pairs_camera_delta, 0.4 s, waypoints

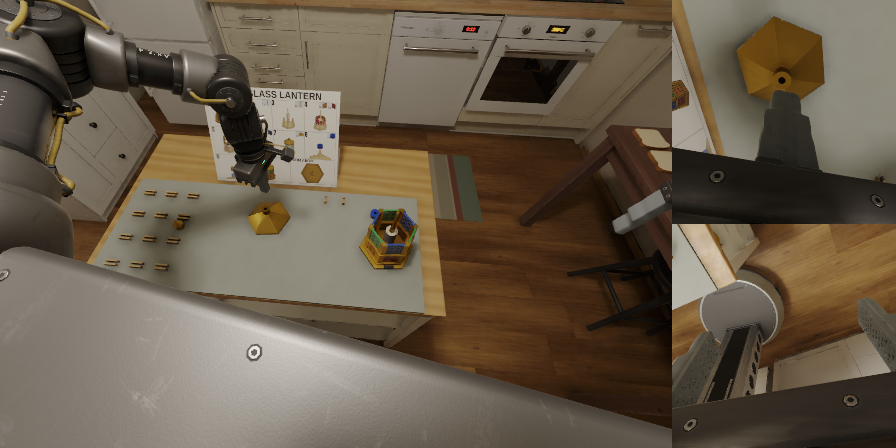R 456 13 367, 0 51 86, 97 22 -13, 110. L -191 -99 730, 0 51 86, -36 80 -47, 0. Base. Head 15 59. Camera 755, 0 -51 -86

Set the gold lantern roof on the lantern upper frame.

R: position x=+1 y=+0 z=+0 | L: position x=-23 y=+30 z=+62 rotation rx=+0.0 ry=+0.2 rz=+0.5 grip=+42 | base forward=+0 left=+0 turn_left=+0.0 | head pan=-0.1 tilt=+0.0
